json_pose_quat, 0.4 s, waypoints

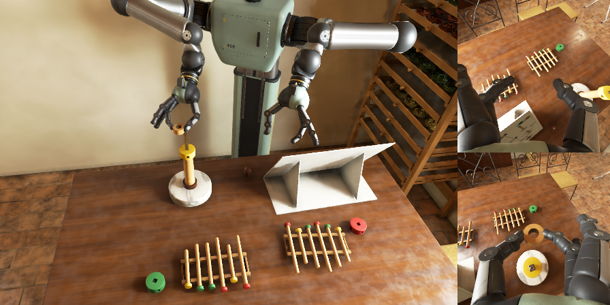R 636 -40 366, 80 14 -58, 22 -97 7, 26, tips 0 -23 144, 23 77 145, 0 21 146, -23 77 145. L 593 280 403, 74 -7 -67, -9 -100 0, 66, tips 0 43 145, 23 -103 129, 0 -41 147, -23 -102 129. Base. Camera 1368 398 1036, -69 -25 -68, -36 93 2
{"right": {"position": [0.636, -0.040, 0.366], "rotation": [0.019, -0.881, -0.116, -0.459], "gripper": 0.026, "thumb": [0.000, -0.023, 0.144], "index": [0.023, 0.077, 0.145], "middle": [0.000, 0.021, 0.146], "ring": [-0.023, 0.077, 0.145]}, "left": {"position": [0.593, 0.280, 0.403], "rotation": [0.019, 0.914, -0.040, 0.403], "gripper": 0.066, "thumb": [0.000, 0.043, 0.145], "index": [0.023, -0.103, 0.129], "middle": [0.000, -0.041, 0.147], "ring": [-0.023, -0.102, 0.129]}, "base": [0.000, 0.000, 0.000]}

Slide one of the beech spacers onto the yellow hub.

{"right": {"position": [0.586, -0.046, 0.355], "gripper": 0.012, "thumb": [0.000, 0.004, 0.132], "middle": [0.000, -0.018, 0.123], "ring": [-0.023, 0.077, 0.146]}, "left": {"position": [0.593, 0.280, 0.402]}}
